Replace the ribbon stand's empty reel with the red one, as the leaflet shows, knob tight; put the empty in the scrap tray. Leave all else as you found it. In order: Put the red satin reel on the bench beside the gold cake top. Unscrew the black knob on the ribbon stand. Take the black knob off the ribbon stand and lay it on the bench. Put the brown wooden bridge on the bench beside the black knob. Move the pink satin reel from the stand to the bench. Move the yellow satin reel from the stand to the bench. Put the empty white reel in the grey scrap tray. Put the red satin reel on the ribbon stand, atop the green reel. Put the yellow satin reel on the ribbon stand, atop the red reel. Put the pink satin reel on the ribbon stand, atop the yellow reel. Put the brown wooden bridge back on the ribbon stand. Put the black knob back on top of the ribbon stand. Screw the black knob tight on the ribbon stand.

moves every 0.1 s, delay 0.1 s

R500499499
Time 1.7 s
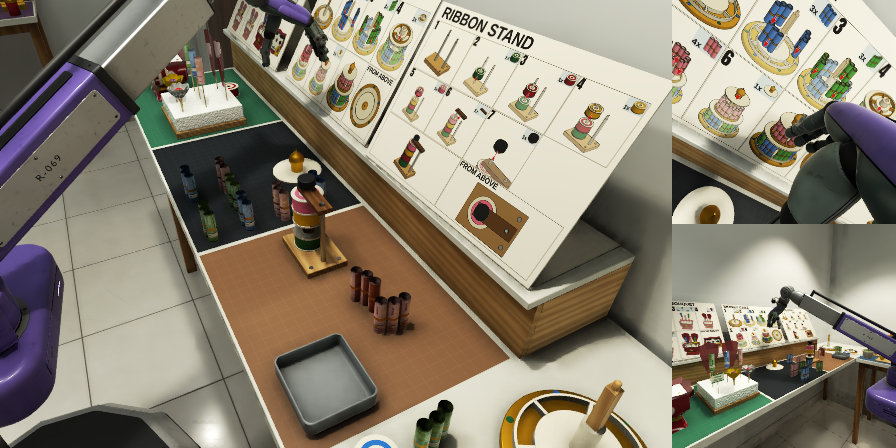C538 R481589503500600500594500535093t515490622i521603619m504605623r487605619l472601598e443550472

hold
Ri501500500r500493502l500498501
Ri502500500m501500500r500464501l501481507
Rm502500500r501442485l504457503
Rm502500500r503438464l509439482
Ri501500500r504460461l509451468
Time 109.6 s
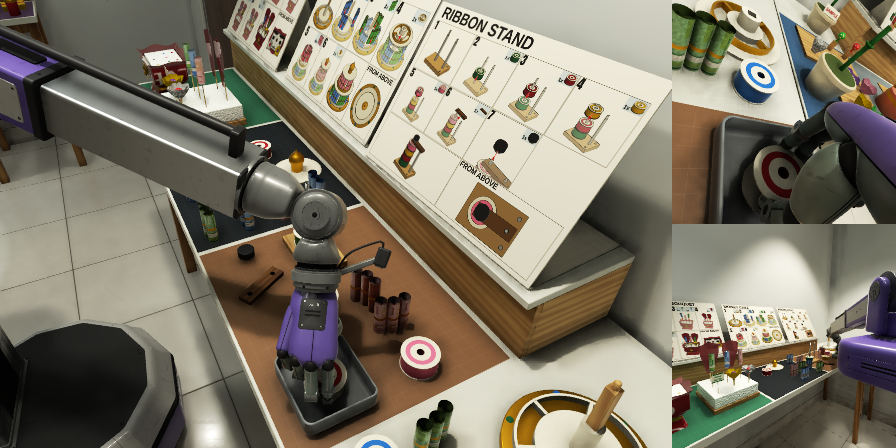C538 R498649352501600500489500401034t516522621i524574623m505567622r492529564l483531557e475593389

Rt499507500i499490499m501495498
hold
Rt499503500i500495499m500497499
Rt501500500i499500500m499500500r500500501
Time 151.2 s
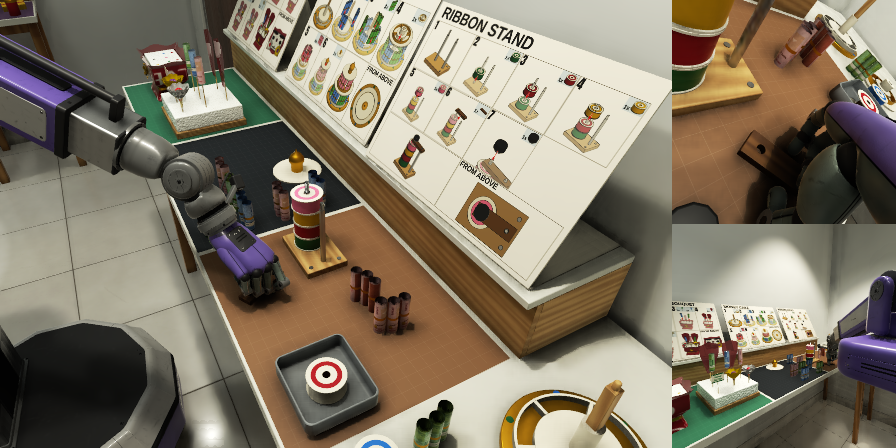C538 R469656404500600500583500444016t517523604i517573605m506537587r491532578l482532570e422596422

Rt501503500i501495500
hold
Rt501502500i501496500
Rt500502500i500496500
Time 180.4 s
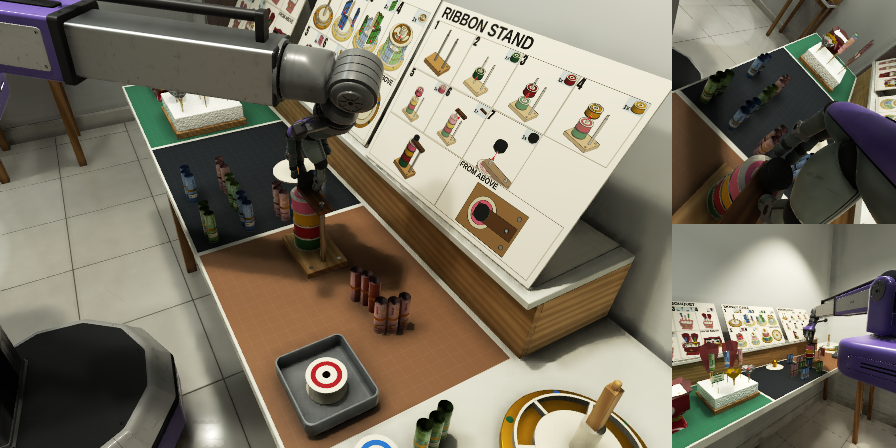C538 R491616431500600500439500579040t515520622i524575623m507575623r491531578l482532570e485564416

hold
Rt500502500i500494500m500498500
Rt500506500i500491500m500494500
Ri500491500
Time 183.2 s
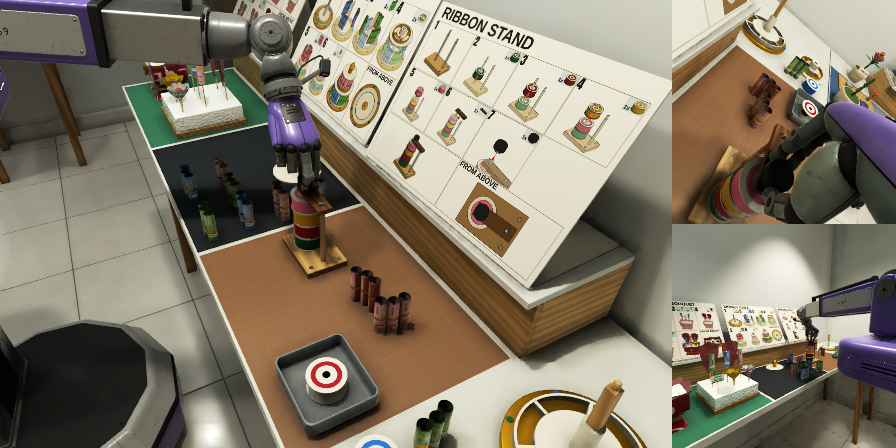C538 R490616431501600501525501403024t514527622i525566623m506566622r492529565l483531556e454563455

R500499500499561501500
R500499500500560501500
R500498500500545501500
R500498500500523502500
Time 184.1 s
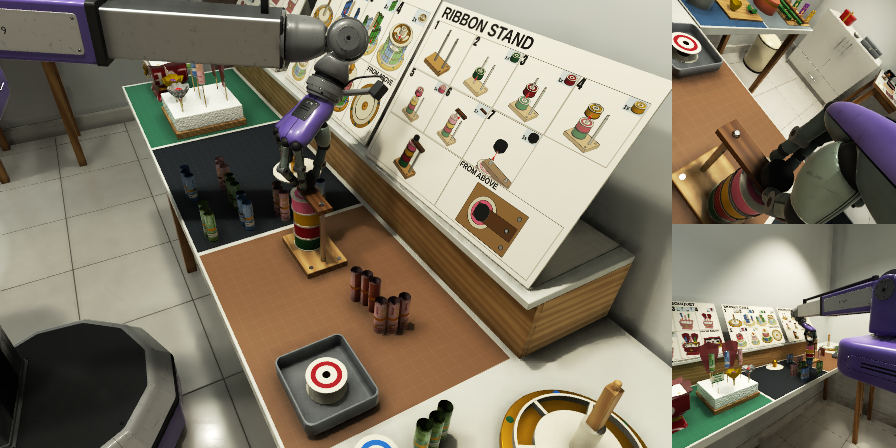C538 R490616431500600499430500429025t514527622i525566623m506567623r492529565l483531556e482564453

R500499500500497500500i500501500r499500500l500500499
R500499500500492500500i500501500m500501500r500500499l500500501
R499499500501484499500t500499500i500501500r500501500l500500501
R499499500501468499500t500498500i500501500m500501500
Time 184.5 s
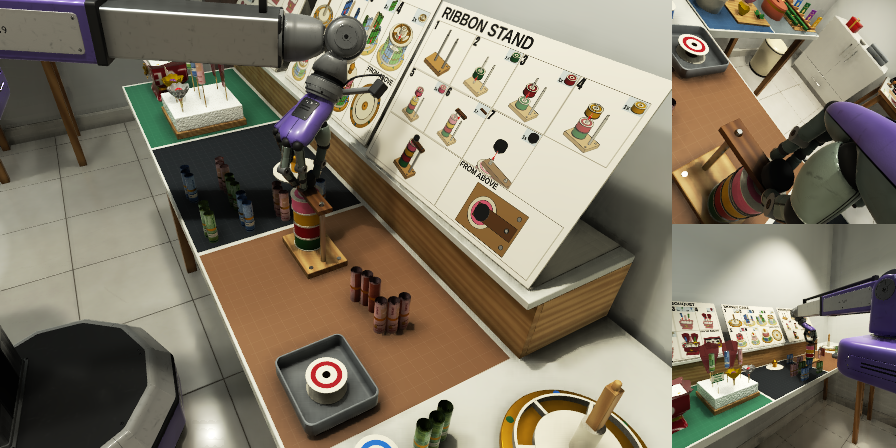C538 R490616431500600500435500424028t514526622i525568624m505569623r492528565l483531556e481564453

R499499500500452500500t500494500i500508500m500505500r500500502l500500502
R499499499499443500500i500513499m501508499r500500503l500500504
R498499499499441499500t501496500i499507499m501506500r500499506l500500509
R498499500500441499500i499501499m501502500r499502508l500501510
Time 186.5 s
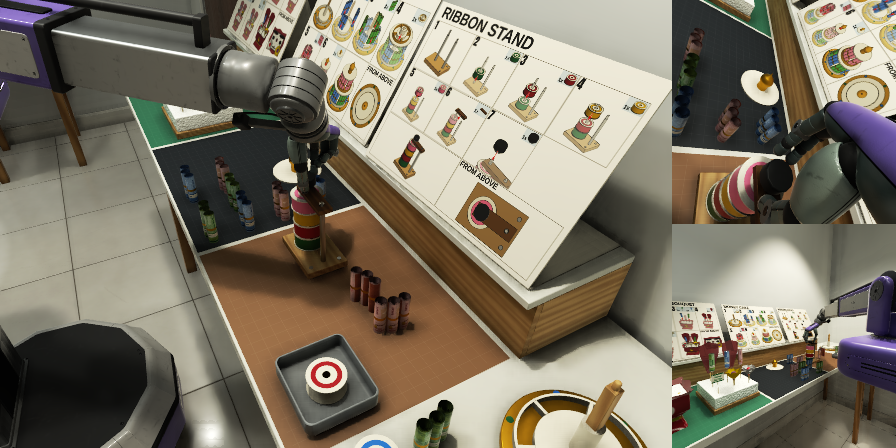C538 R490616431501600499500501600041t515520622i524575623m506576623r491532578l482532570e466564410

R500499499500442502500
R499499500500459502500
R499499500500481502500
hold
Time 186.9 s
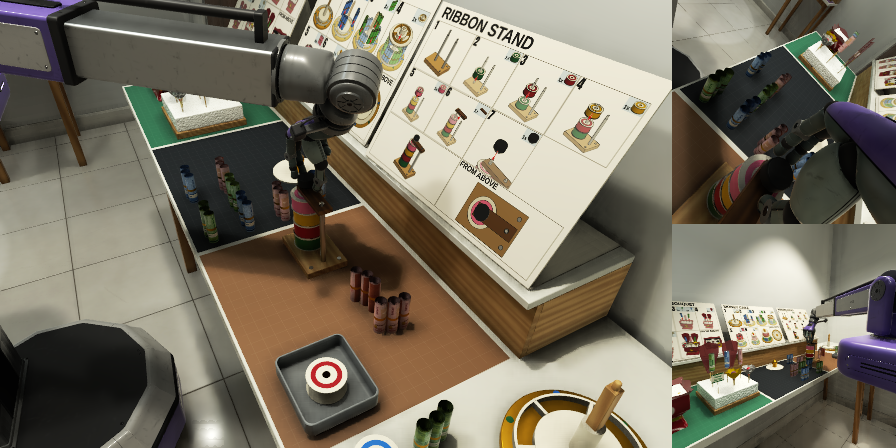C538 R491616431501600500439501579041t515520622i524575623m506576623r491532578l482532570e485564416

hold
Ri500499500m500499500
Rt500504500i500495500m500495500
Ri500495500
Rt500504500i500495500m500495500
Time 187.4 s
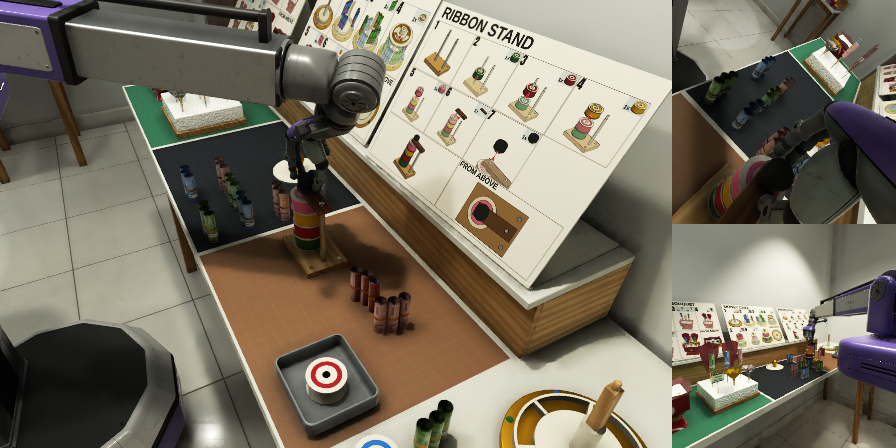C538 R490616431500600500437500578039t515520622i524574623m506574623r491532578l482532570e486564416

Rt500504500i500494500m500495500
Rt500504500i500495500m500495500
Rt500504500i500496500m500495500
Rt500504500i500500499m500500499
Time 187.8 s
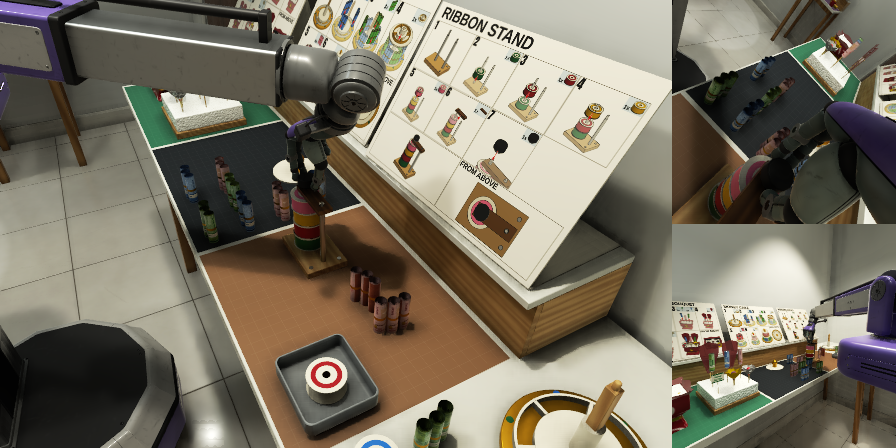C538 R490616431500600500437500578028t515525622i524568623m506568623r491532578l482532570e486564416

Rt500504499i499495499m500497499r500499499
Rt501511497i499491499m500493498r500499496l501500497
R499499500500501500500t502517495i498488498m499489497l502499496
R499499500500518500500t502517494r500499496
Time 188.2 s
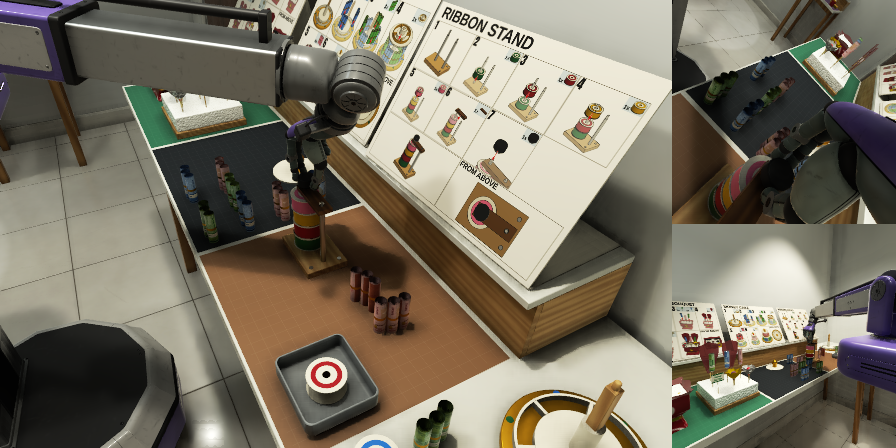C538 R490616431500600500437500578026t515527622i524567623m506567623r492531578l482532570e486564416

R499499500500541500500t502518494i498487497m499489496r500499496l502499496
R499498499500556499500m500491497r500499496l501499496
R499498500500560499500t502518494r500499496l501499496
R499498500501561499500r500499496l501499496
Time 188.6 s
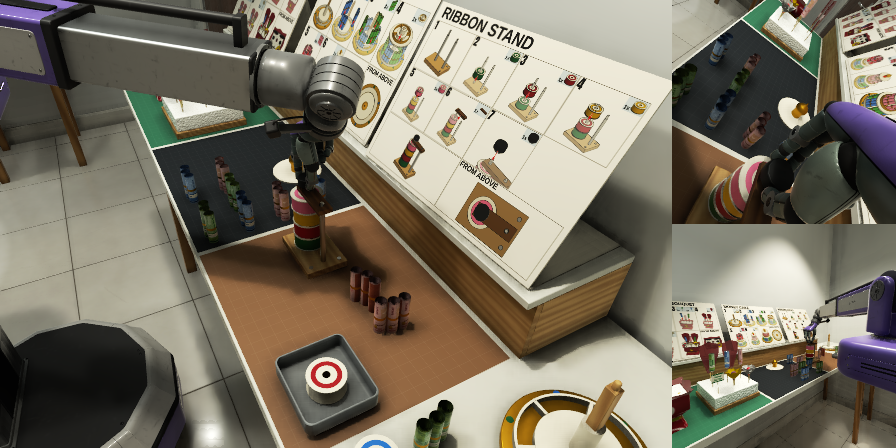C538 R490616431499600499478501598024t515527622i524566623m506565623r492530573l483531564e476564411

R499498500501561499500r500499496l501500497
R499498499500561499500r500499496l501500497
R499498499499561499500r500499496
R499498500499561499500
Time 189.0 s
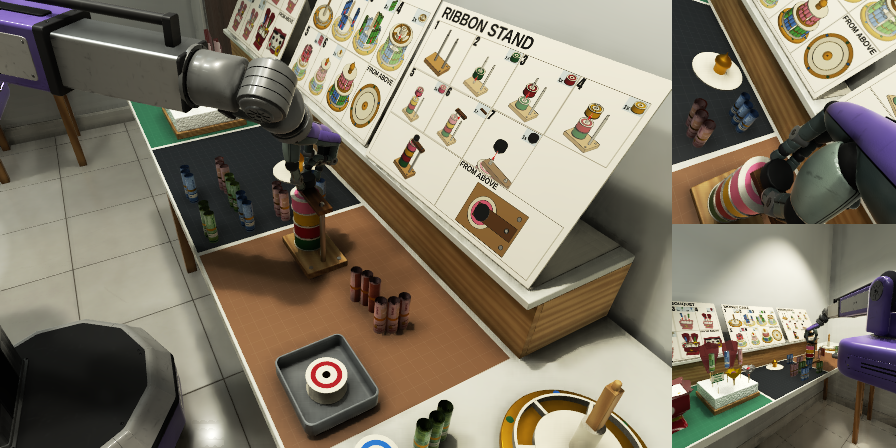C538 R490616431499600500557501582024t514527622i524566623m506565623r492529569l484530560e454564413

R499498500499561499500r500500496l500501499
R499498500499560499500
R499498500499559499500
R499498501499558499500
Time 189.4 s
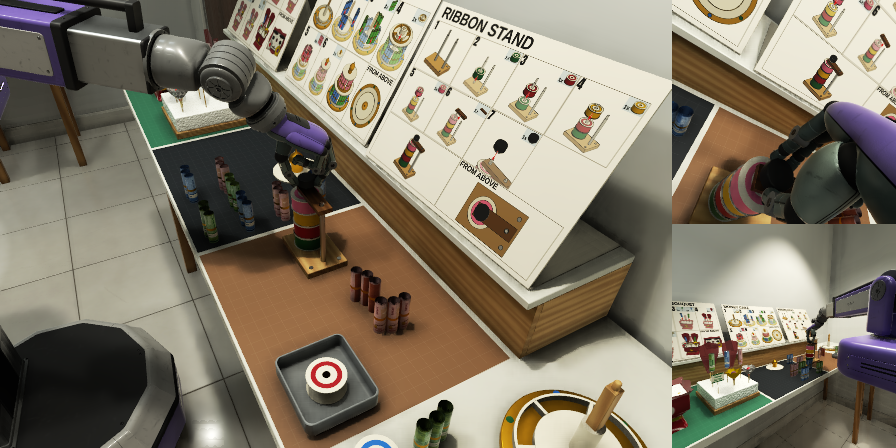C538 R490616431498600501599502512024t514527622i524566623m506565623r492528566l484531557e439563428

R499498501498558499500t503519494r500500497l500501500
R500498500498559499500
R500498500498560500500
R500498500499561500500
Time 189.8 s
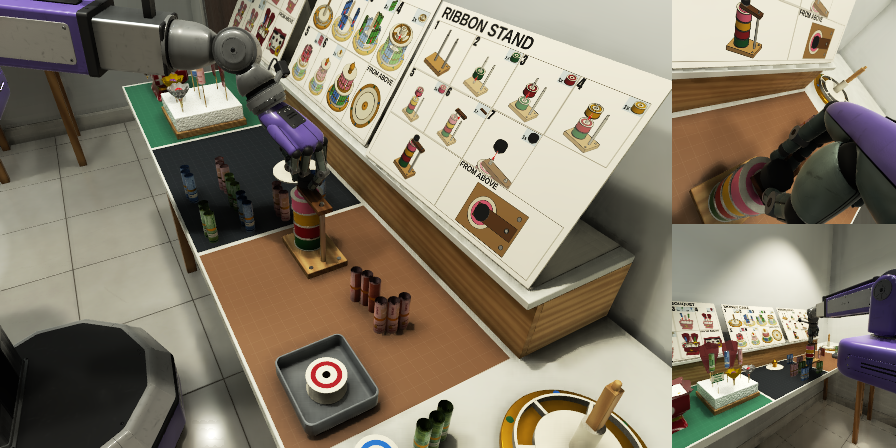C538 R490616431500600502578501437024t514527622i524566623m506566623r492529564l483531557e441563445

R500498500499561501500
R500498500499561501500
R500498500499561501500t505519494l501499501
R500498500499562501500
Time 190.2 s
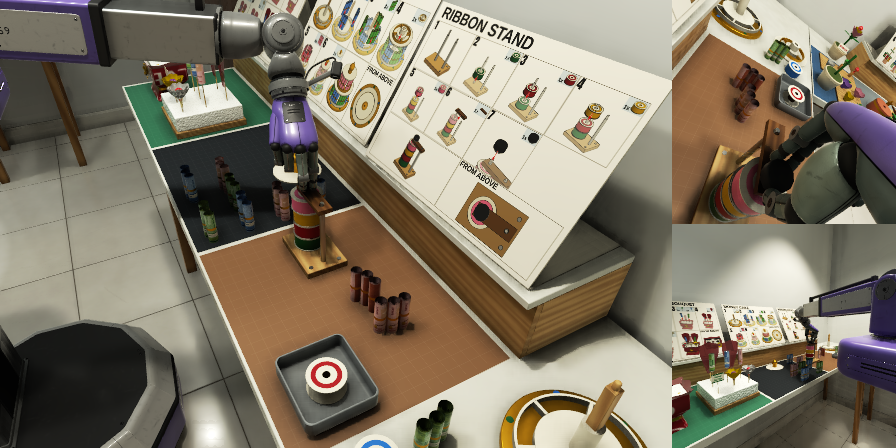C538 R490616431501600502506502400024t513527622i524565623m506565623r492529564l483532556e459564456

R500498500499560502500
R500498500500546502500
R500498500500524502500
R500497500500507501500
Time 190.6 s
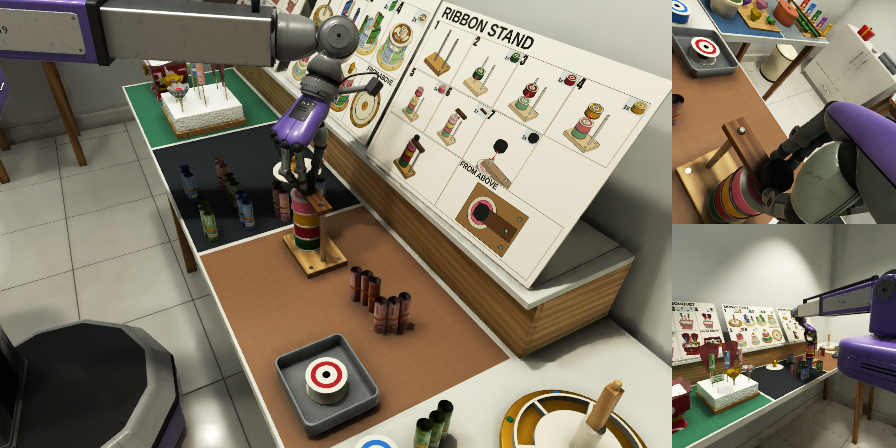C538 R490616431501600500434501425024t514527622i524566623m506566623r492528564l483531557e480564453

hold
R500498500
Rt504514496i499491498m500493497
Rt501504499i500498499m500498499r500500499l500500501
Rt500499500i500501500m500501500r500500499l500500499
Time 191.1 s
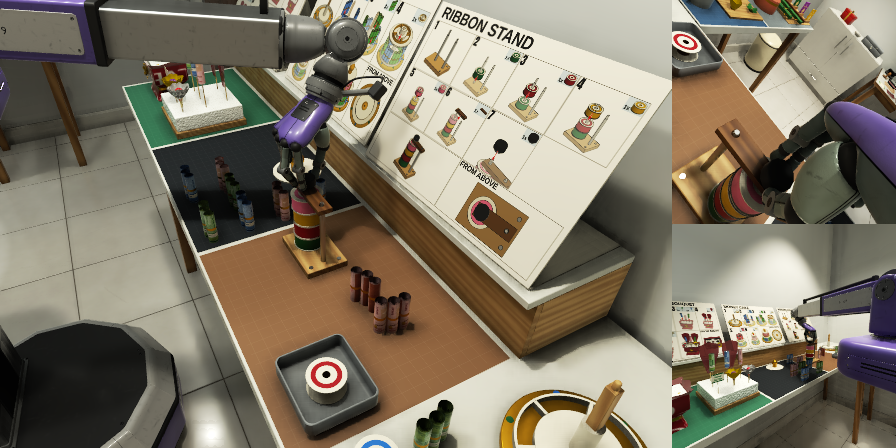C538 R490616431500600500430500429024t514527622i524566623m506566623r492528564l483531557e482564453

R500499500500499500500r499500500l501500500
R500499500500497500500t500499500i499500500m500501500r499500500l501500500
R499499500500491500500t500499500i499500500r500500501l500500501
R499499499500482500500t500496500i500503500m500503500r501500500
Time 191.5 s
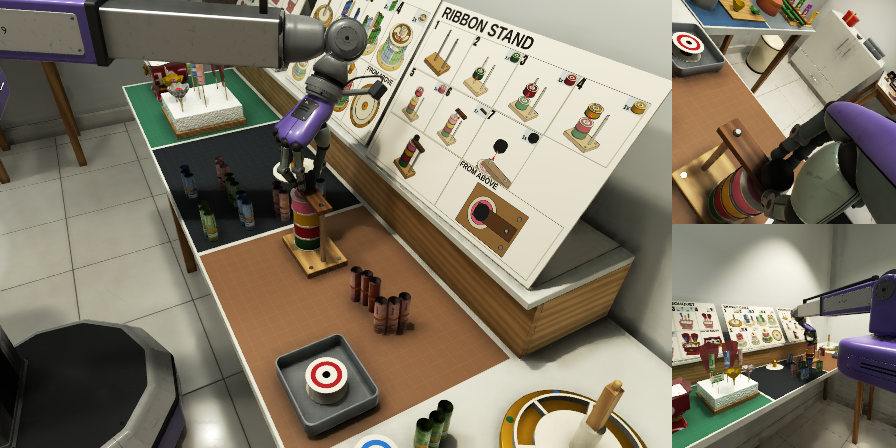C538 R490616431500600500432500427028t514525622i524568623m506568624r492528564l483531556e482564453

R499499499500466500500t501494500i500508499m500508499r500500503l500501504
R499499500500451500500m500509499r499501506l500500505
R499499500500443500500t501497500i500504500m500505500r499500506l500501510
R498499500500440499500m500501500r499502509l500500505
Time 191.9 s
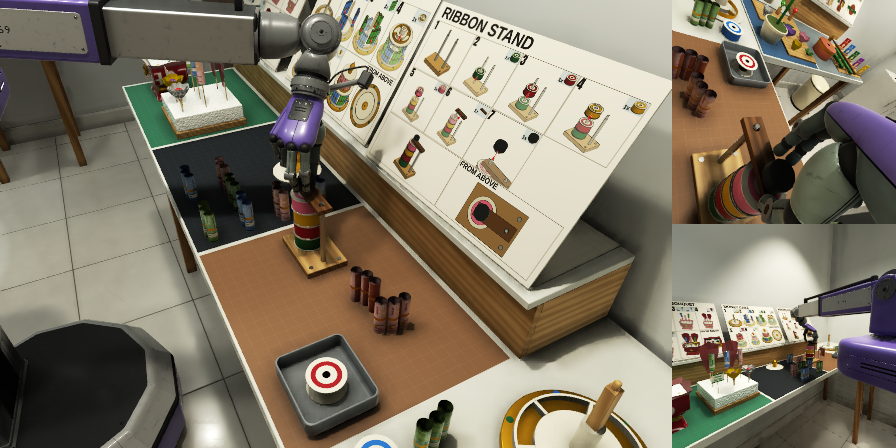C538 R490616431500600500476500403041t514520622i524575623m506576623r492529569l483531560e471564456

R499499500500440499500m500499500l500500506
R498499500500441499500m500499500r499502505l500500505
R499499499500441499500l500501505
R498499499500442499500t500501500
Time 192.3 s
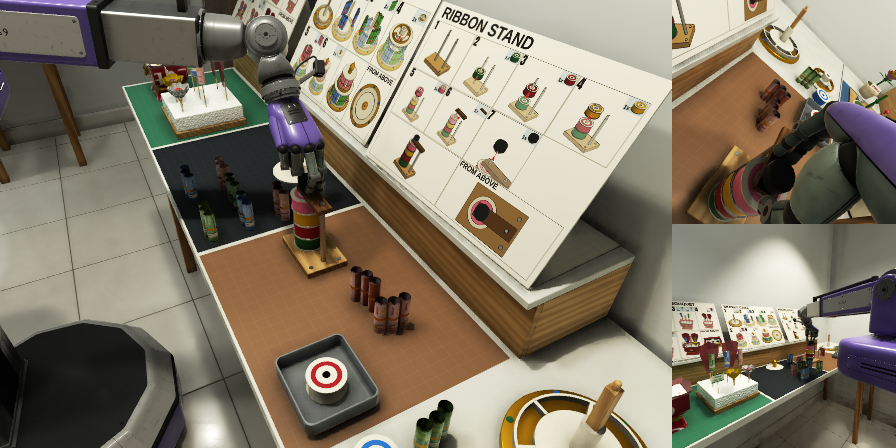C538 R490616431499600500554501416042t515519622i524575623m506576623r491531577l482531568e450564453

R498499499501442498500
R499499499501443498500l500501502
R499499498501444499500
R500499498501444499500
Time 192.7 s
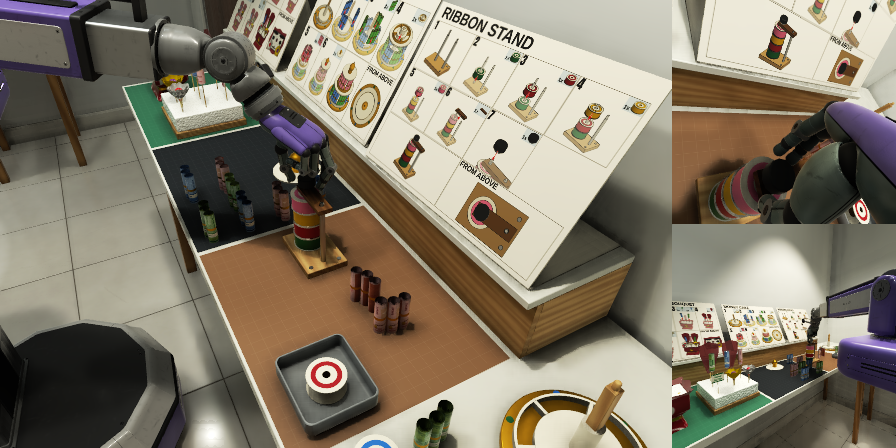C538 R490616431499600500598501479041t515520622i524575623m506576623r491531578l482532570e438563438

R500499498502443499500
R500499499502442499500
R500499500502441500500
R500499500502440500500
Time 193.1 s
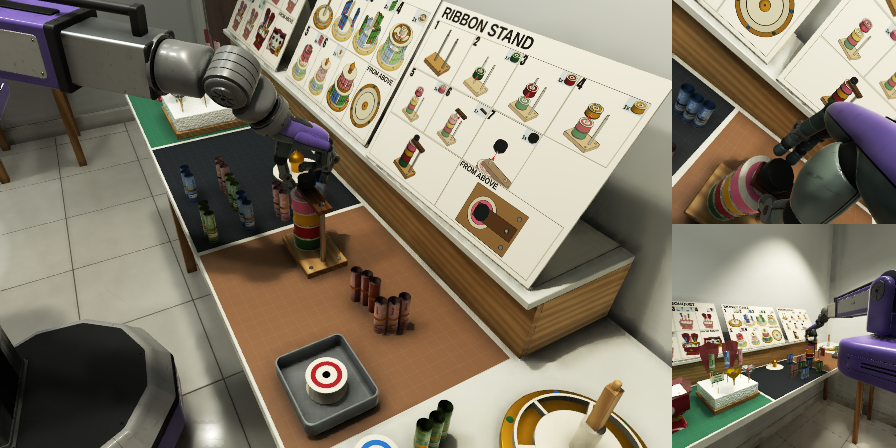C538 R490616431500600499584501555041t515520622i524575623m506576623r491531578l482532570e443564421

R500499499502441500500
R500499499501441501500
R500499499501441501500
R500499500501441501500
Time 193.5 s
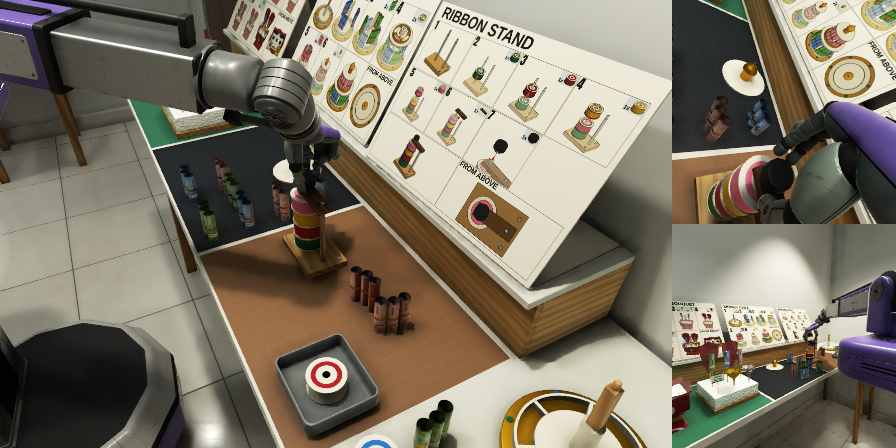C538 R490616431501600499518501598041t515520622i524575623m506576623r491531578l482532570e461564410

R500499500501441502500
R500498500500443502500
R500498500500461502500
R499498500500482501500
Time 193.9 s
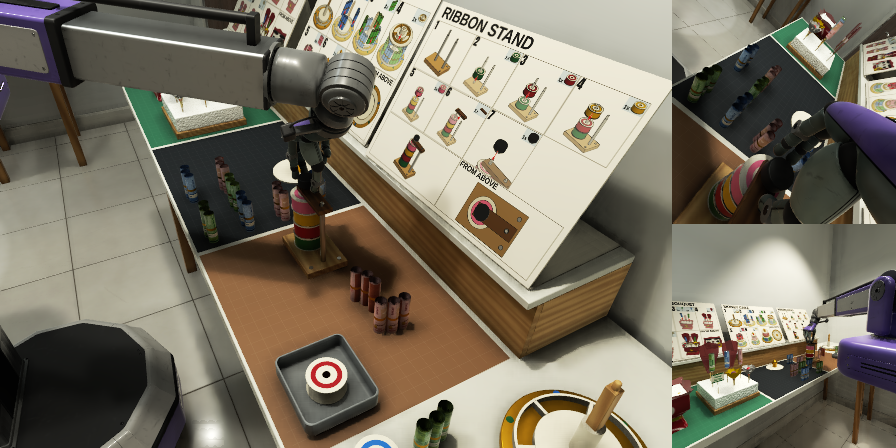C538 R491616431501600500444501583041t515520622i524575623m506576623r491531578l482532570e482564414

R499499500500496501500
R499499500
hold
Rt500503500i500494500m500496500
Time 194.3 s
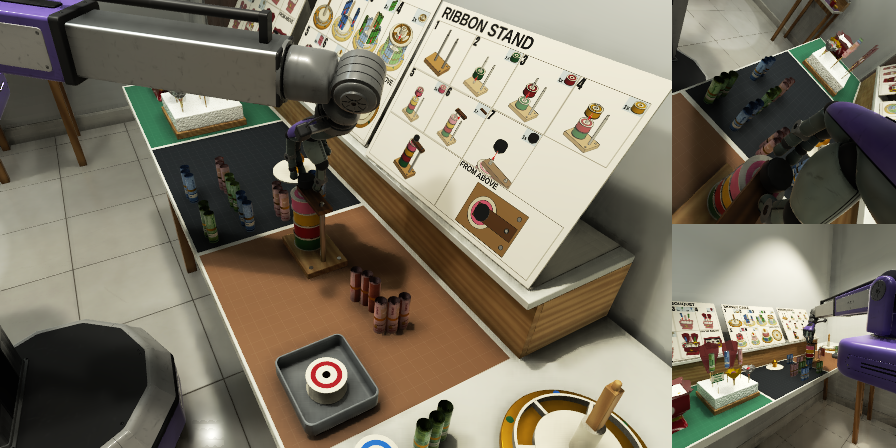C538 R491616431500600500437500578041t515520622i524575623m506576623r491531578l482532570e486564416

Rt500505500i500492500m500494500
Ri500492500
Rt500504500i500492500m500494500
Rt500504500i500497500m500494500
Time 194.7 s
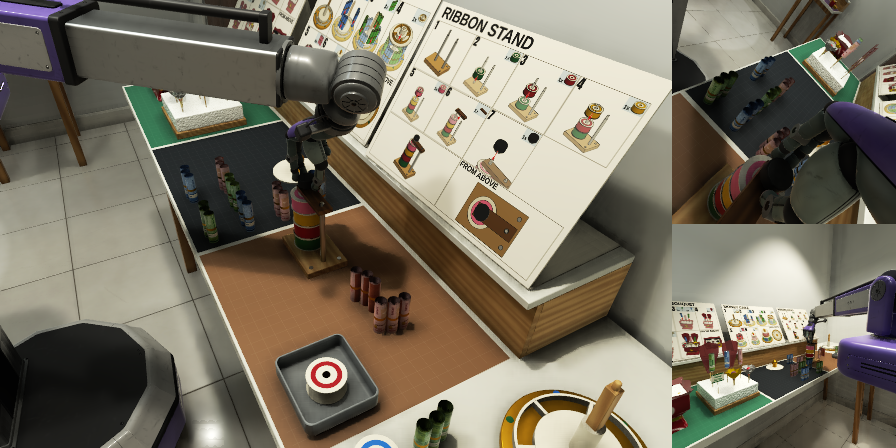C538 R490616431500600500437500578030t515524622i524568623m506570623r491531578l482532570e486564416

Rt500504500m500494500
R499499499500510500500t500502499i499494499m500498499
R499499500500532500500t501508498i499491499m500496498r501499497l501500499
R499500499500551500500t502513496i498489498m500493497r501499496l501499496
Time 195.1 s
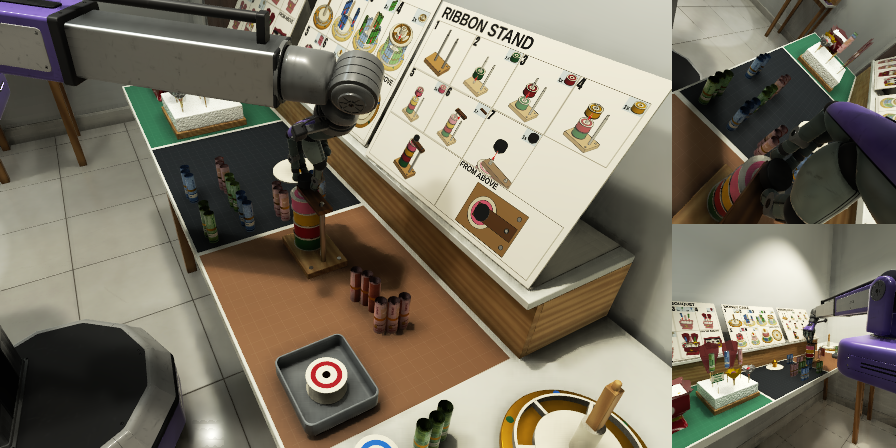C538 R490616431499600500445500584027t514525622i524567623m506567623r491531578l482532570e485564416

R499499499500559499500t503516495i498489498m500492497l502499496
R499499499500561499500t503517494i498488497m500492497r500499496l502499496
R499499500500562499500t503518494r500499496l502500496
R499499500501562499500r500499496l501499496
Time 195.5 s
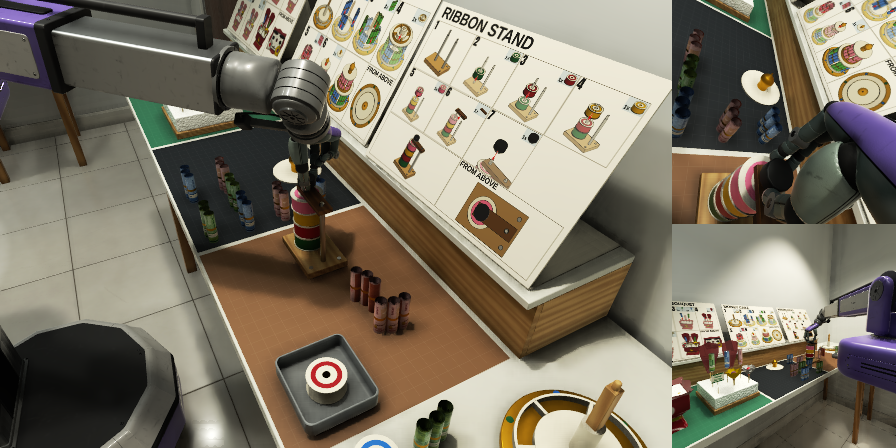C538 R490617431499600499521501598024t514526622i525565623m506566623r492530574l483531565e467564410

R499498500500561499500r500499496l501499496
R498498500500561499500t504518494r500499496l500499496
R498498500499562499500
R498498500499560499500t505518494r500499496
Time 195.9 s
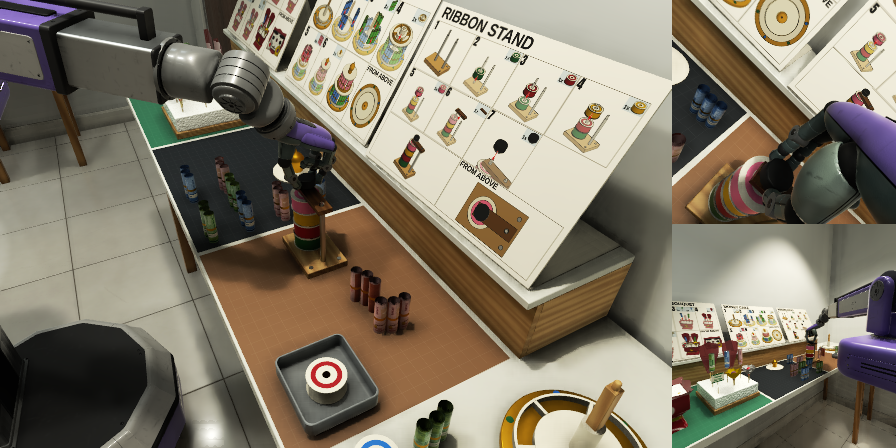C538 R490617431498600501587501549024t513527621i525565623m506566623r492529570l484530560e446564418

R499498500499560499500r500499496l500501499
R499498501499559498500
R499498501499558499500
R500498501499558499500r500500497l500501499
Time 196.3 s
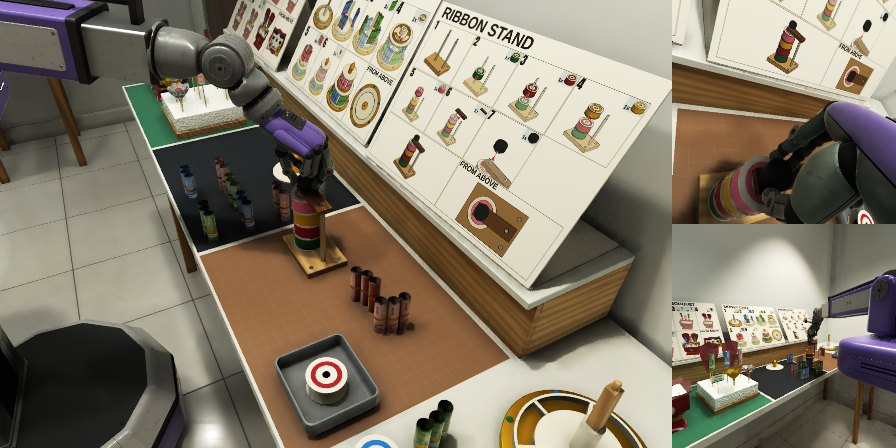C538 R490617431499600501596501470024t514527621i525566623m506566623r492528567l483531558e438564435

R500498501498559500500
R500498501498561500500
R500498501498561500500
R501498500499561500500
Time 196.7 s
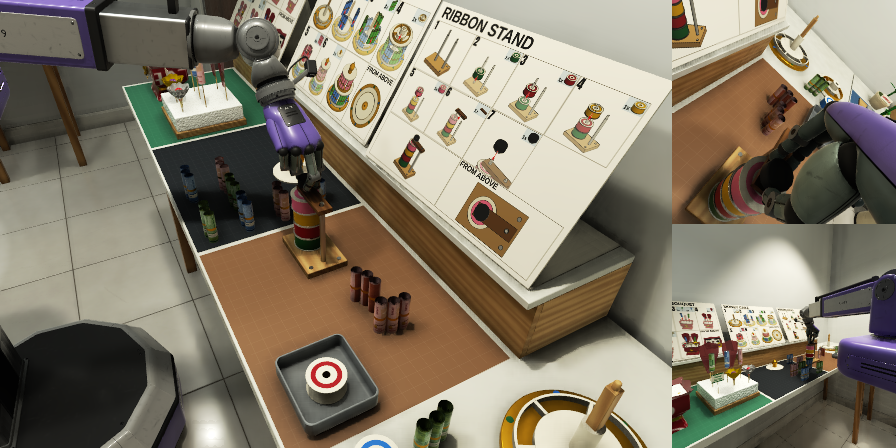C538 R490617431500600502544501410024t514527621i525566623m506566623r492528565l483531557e447564451

R501498500499561501500t505517495i497487497r500501498
R501498500499561501500
R500498500499562501500
R500498500500555501500
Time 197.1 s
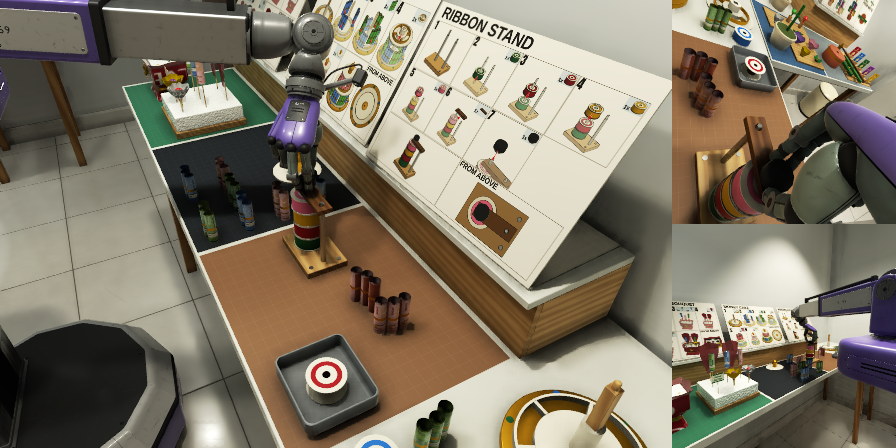C538 R490617431501600500463501407024t514527621i524566623m506566623r492528564l483531556e468564457

R500498500500533502500
R500498500500513502500
R500498500
hold
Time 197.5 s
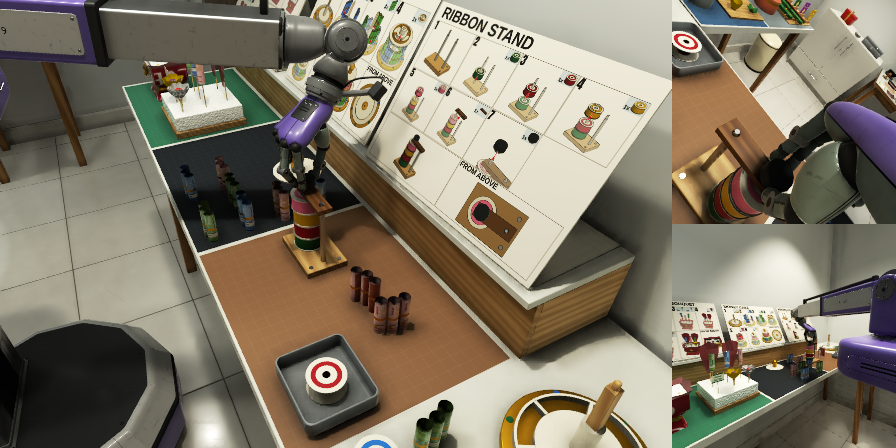C538 R490617431500600500430500429024t515527621i524566623m506566623r492529564l483531556e482564453

R500498500500500500500t505516495i498489497
Rt502507498i499495499m500497499
Rt500499500i500501500m500501500r500499500
R500498500500499500500r500499500
R500499500500498500500t500499500r500500499
R500499499500494500500t500499500i499500500m500501500r500501500
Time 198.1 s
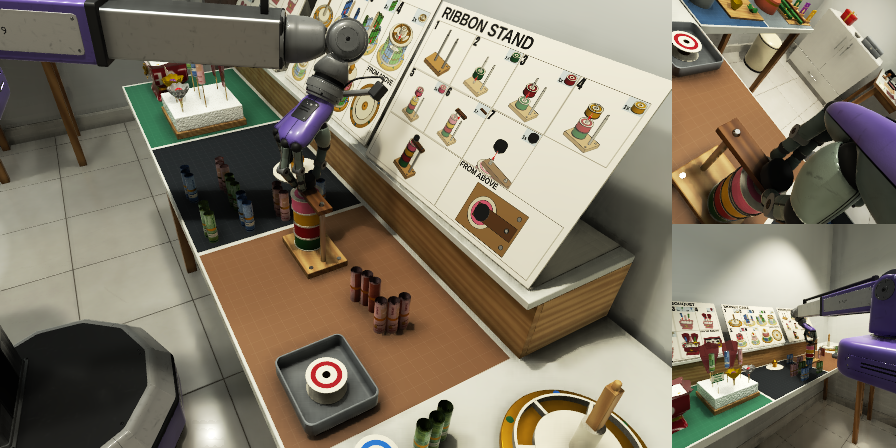C538 R490616431500600500430500428028t514525622i525568623m506568623r493528564l483531556e482564453

R499499499500488500500t500498500i500501500m500501500
R499499499500473500500t500495500i500506499m500506499r500500502l500500502
R499499500500458500500t501494500i500508499m500507499r499501505l500500508
R498499500500447500500i499506500m500505500r499501505l500500506
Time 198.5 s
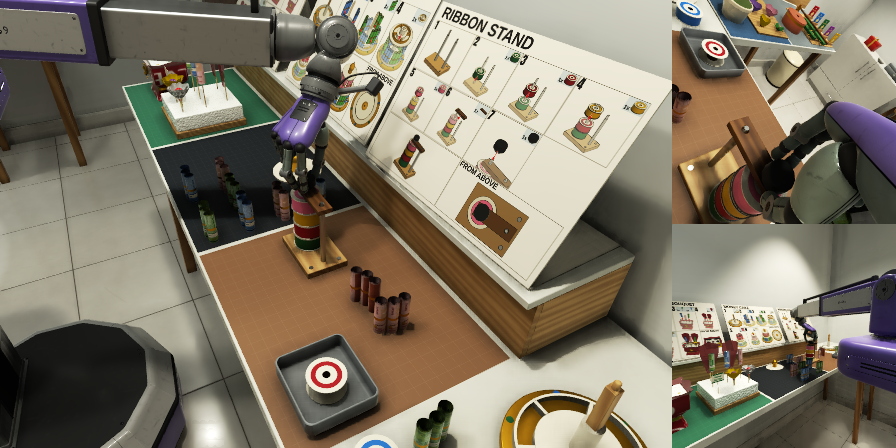C538 R490617431500600500451500413034t514522622i524571623m506572623r493529566l483531558e478564455

R498499500500444499500t501499500r499501504l499501509
R498499500500444499500r499502505l499501505
R499499500500444499500i500499500r499502505
R499499500500444499500r500501503l500501502
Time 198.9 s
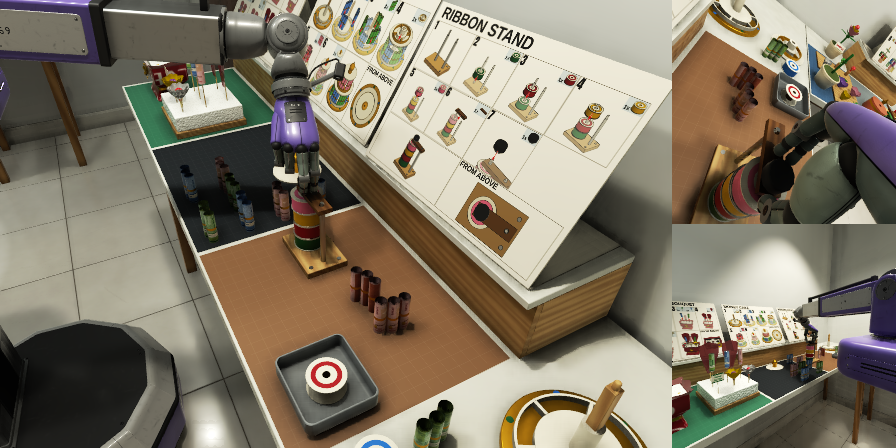C538 R490617431499600501524501403041t515520622i523576623m506575623r491530573l482532566e458564456

R498500499500444499500r500501503l500501502
R498500499501444499500r500500502
R499499499501444499500r500500502l501500504
R499499498501444498500
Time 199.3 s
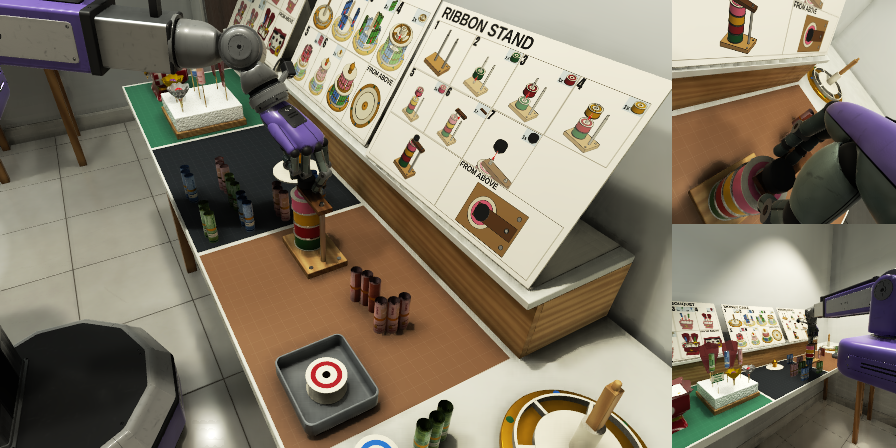C538 R490617431498600500585502448040t515520622i524575623m506575623r491531577l481533568e442564446

R499499498501445498500r500500501
R499499498501445499500l500500501
R500499499502444499500
R501499499502443499500
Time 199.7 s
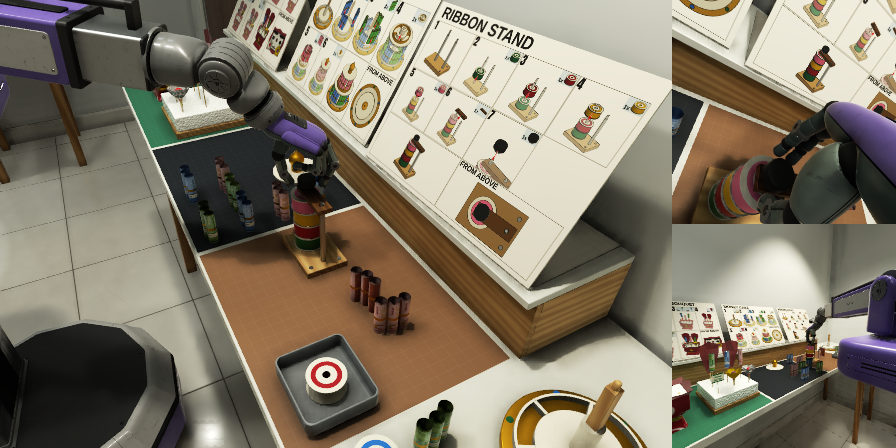C538 R490617431499600499598501521040t515520622i524575623m506575623r491531579l482532570e439564429

R501499499502443500500
R500499500502444500500
R499499500502444501500
R499499499501443501500
